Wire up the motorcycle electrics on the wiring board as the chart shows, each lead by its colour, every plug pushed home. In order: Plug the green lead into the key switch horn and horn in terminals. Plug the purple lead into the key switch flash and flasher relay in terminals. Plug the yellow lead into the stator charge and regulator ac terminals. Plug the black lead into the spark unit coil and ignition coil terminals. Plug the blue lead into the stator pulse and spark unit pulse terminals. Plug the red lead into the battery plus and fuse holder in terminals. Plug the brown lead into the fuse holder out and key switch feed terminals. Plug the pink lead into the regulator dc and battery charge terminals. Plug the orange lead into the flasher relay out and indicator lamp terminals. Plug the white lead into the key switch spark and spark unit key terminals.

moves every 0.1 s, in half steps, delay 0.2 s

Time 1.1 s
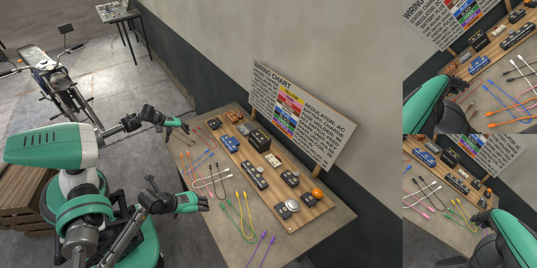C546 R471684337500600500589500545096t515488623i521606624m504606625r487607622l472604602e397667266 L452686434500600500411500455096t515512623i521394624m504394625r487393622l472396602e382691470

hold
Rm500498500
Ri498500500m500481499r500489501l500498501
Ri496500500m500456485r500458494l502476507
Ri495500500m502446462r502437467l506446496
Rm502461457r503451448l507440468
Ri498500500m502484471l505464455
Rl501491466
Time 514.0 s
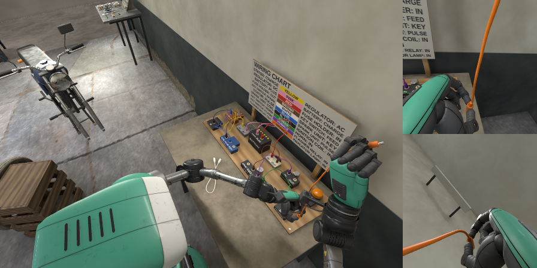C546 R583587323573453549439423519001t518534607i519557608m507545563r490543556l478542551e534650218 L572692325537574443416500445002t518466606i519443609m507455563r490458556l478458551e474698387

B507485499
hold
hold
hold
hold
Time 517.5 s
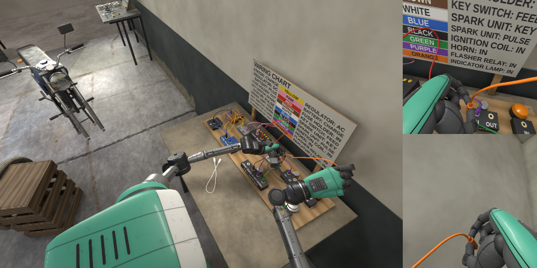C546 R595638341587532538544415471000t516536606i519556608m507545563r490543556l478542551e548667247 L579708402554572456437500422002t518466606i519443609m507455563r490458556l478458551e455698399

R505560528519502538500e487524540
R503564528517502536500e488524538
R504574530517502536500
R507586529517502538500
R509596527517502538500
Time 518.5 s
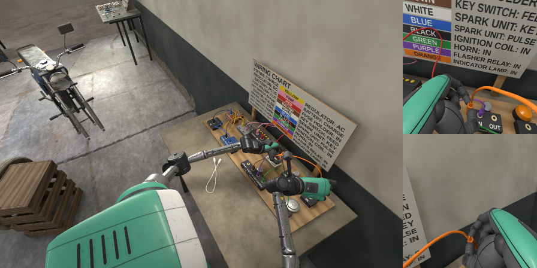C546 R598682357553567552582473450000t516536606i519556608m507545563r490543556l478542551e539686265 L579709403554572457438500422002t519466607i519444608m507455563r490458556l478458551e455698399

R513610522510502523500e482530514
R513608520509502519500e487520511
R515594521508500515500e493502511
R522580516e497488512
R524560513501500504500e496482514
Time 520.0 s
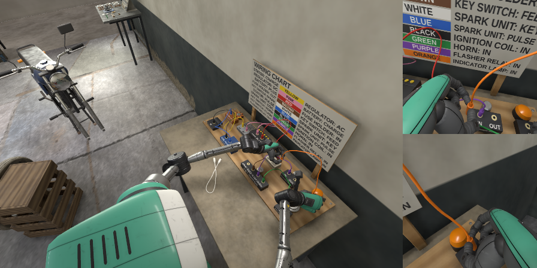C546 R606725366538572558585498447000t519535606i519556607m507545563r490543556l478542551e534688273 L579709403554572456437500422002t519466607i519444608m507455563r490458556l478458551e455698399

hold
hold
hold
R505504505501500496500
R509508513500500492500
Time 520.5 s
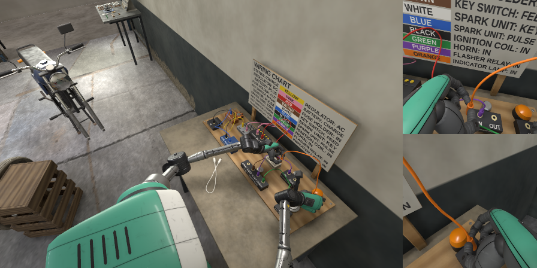C546 R606725366538572558585498447000t519535606i519556607m507545563r490543556l478542551e534688273 L579709403554572456437500422002t519466607i519444608m507455563r490458556l478458551e455698399

R510510517501500490500e484490527
R510508515501500490500e485486525
R508508508t501516491 Lt500482490
R504508501
R500506500
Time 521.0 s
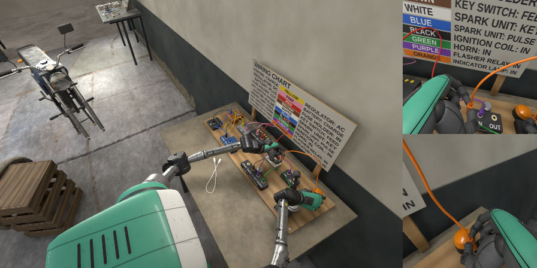C546 R609728370543569559585493447000t519535606i519556607m507545563r490543556l478542551e531687278 L579709404554572456437500422002t519466607i519444608m507455563r490458556l478458551e455698399

R501506498
R498508499
R498508499
R498506499
hold
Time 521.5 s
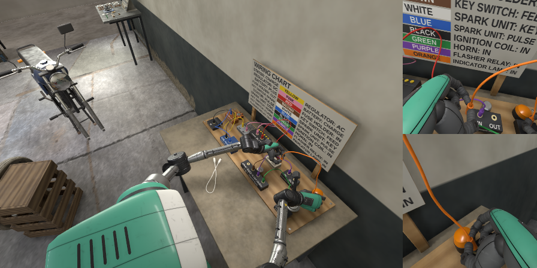C546 R609729370543569559585493447000t519535606i519556607m507545563r490543556l478542551e530687279 L579709403554572456437500422002t518466607i519444608m507455563r490458556l478458551e455698399

hold
hold
hold
R499502498
R495502495
R494504492498500501500
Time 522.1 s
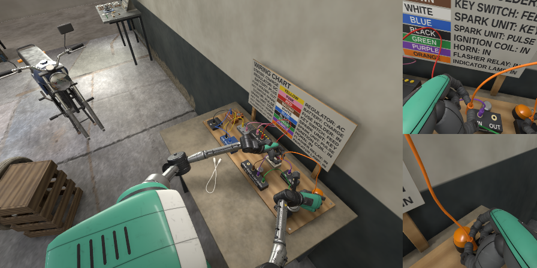C546 R609730370543569559585493447000t519535606i519556607m507545563r490543556l478542551e530687279 L579709403554572456437500422002t518466607i519444608m507455563r490458556l478458551e455698399

R494504490
R496508493498500501500
R497512497498500501500
R499516498
R498518499
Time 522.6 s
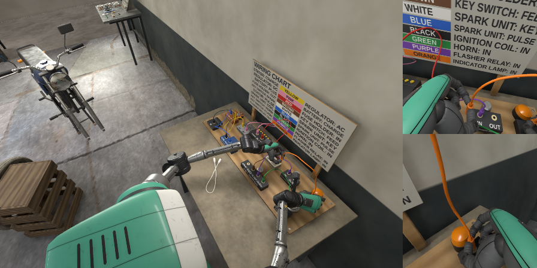C546 R608730368543570558585492447000t519535606i519556607m507545563r490543556l478542551e532688277 L579709403554572456437500422002t518466607i519444608m507455563r490458556l478458551e455698399

R497520497
R496524499
R496526499
R496524499
Rt499516493i503483488
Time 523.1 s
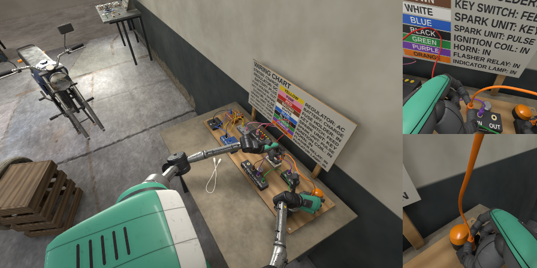C546 R608732368543570558585492447000t520535605i519556606m507545563r490543556l478542551e530689278 L578709403554572456437500422002t518466607i519444608m507455563r490458556l478458551e455698399

Rt500517490i503484490
hold
hold
hold
hold
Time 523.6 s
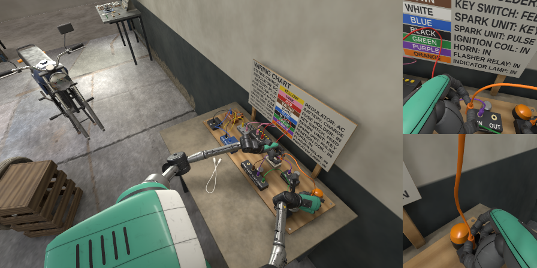C546 R608732368543570558585491448000t521537604i519557607m507545563r490543556l478542551e530689278 L578709403554572456437500422002t518466607i519444608m507455563r490458556l478458551e455698399

R497512497t499508496i502490495
R497502497t500499500i500499500
R499496498i500501500
R497492497t500498501
R491486489t500498500i500502500
R481478478t500497501i500502499
R474460472501498498500t499494502i499506499m500499504r500498504l500498502
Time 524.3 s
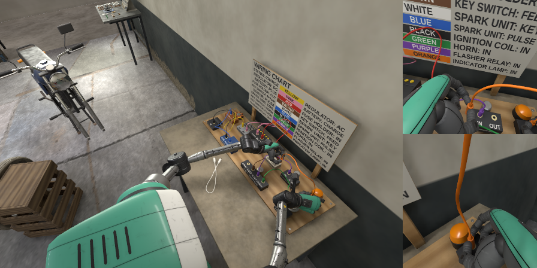C546 R608732368542571557585492447002t521535605i519559608m507545563r490543556l478542551e531689277 L579709403554572456437500422002t518466607i519444608m507455563r490458556l478458551e455698399

R472442472t498496501m500498507r500499503l500499503e535486445
R470420473t497498500m500498507r500498507l501498506e534474449
R467408468498498501500i499501501m500500506r500499504e532468451 L500500500500498500500
R471410447493494504500t498499500m499501504r500500504l500500503e535470433 L501500496500490500500
R478420421486488505500m499501503r500500502l500500502e534474412 L503498488500482500500
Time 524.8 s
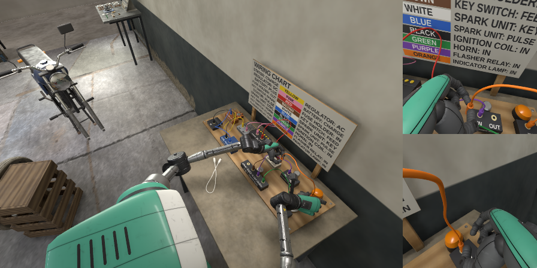C546 R601718361542570558585491448010t519529606i518566607m507543570r490541561l479540556e541686262 L579709403554572456437500422002t518466607i519444608m507455563r490458556l478458551e455698399

R483440400482484505500r500500502e531476392 L505502481502472501500
R487452389479482507500m500500501e524474386 L508500477502464501500
R492464384479480509500r500499501l500500501e514476386 L509502475502458501500
R498470385477478510500r500499501e506478388 L511500476500454500500
R500474386477478508500e496476391 L511498474502452501500
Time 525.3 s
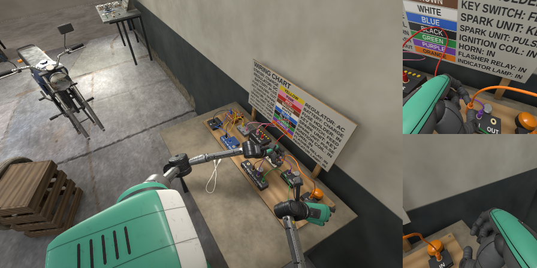C546 R596702339533579552591489459012t517528606i517566608m506543574r490541565l479539559e548680237 L580709401562572469456500410002t517466607i519444608m507455563r490458556l478458551e458701396

R500478384477478508500r500500501e487476393 L512500472502452501500
R501478382477478508500e479478395 L512496470502452499500
R499478382475480510500e473476400 L512500472502452501500
R498478384475480510500e469476409 L511502474502452501500
R500474386477478508500e463474415 L513500475502454501500
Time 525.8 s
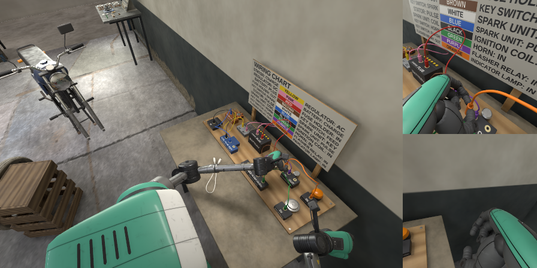C546 R595697312520588542597489477012t517528606i517566608m506543574r490540566l478539560e546675215 L583708396569572495491501400002t517466607i519444608m507455563r490458556l478458551e468703389

R498476385477478508500 L513500475502454501500
R496476385477480508500 L514502473500452500500
R496478385477480508500 L515506475500454500500
R497478389479480509500 L520514479502456501500
R497480404481482509500 L525534490502466501500
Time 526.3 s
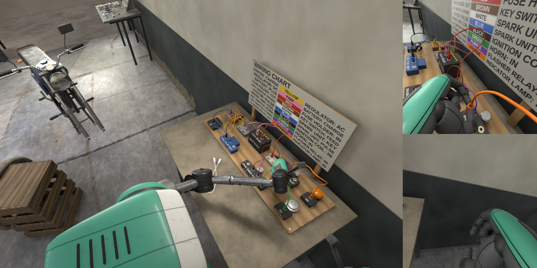C546 R594691279507597524600493498012t517528606i517566608m506543574r490540566l478539560e534669190 L586709390565572526536502407002t517466607i519444608m507455563r490458556l478458551e487700372

R500482423484486506500 L529550500502478501500
R501488444486490505500 L525556507500488500500
R500492463491494504500 L521548508
R499496479495496503500 L514536508
L511524505500502500500
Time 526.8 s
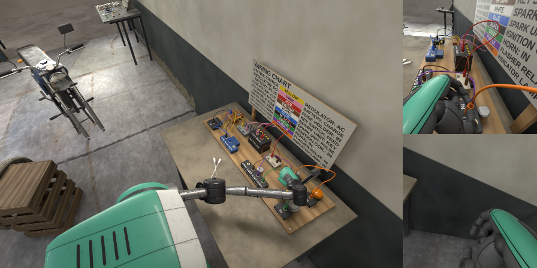C546 R594687259500599511599499511012t517528606i517566608m506543574r490540566l478539560e527667182 L592718389557572540555503417002t517466607i519444608m507455563r490458556l478458551e496696360

L505512503
hold
hold
hold
hold
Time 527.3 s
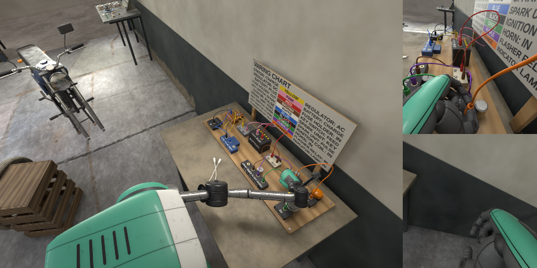C546 R594687257499600509599500513012t517528606i517566608m506543574r490540566l478539560e526666181 L594724390557572540555503417002t517466607i519444608m507455563r490458556l478458551e497696357

hold
Lt503482490i504518485
hold
hold
hold
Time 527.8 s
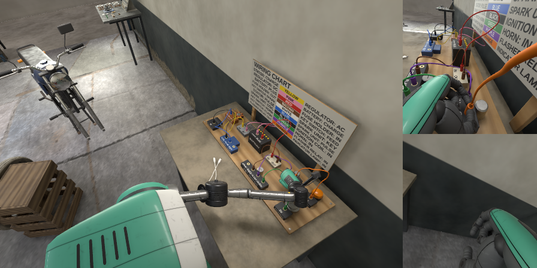C546 R594687257499600509599500513012t517528606i517566608m506543574r490540566l478539560e526666181 L594724390557572540555503416002t517466607i519444608m507455563r490458556l478458551e497696357

hold
hold
hold
hold
hold
